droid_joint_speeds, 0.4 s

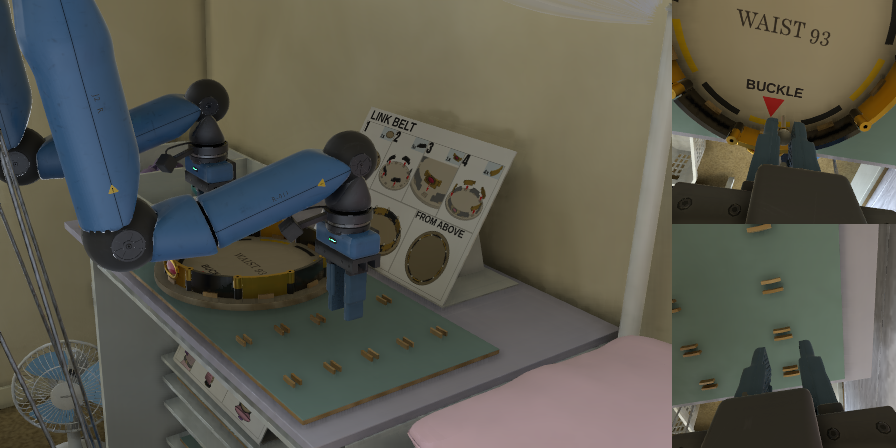R joints 11 2 107 0 -109 -11, 437 -286 112, 0 0 -100, 0 -100 0, 30. L joints -21 1 111 0 -112 21, 408 93 123, 0 1 -100, 0 -100 -1, 13. Torso joints 723. Base. Camera -214 -1191 648, 54 77 -34, 82 -57 2

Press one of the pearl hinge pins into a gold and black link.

[0.00, 0.00, 0.00, 0.00, 0.00, 0.00, 0.68, -0.44, 0.20, -0.24, 0.00, 0.04, 0.44, 1.00, 0.000, 0.000, 0.000, 0.000]
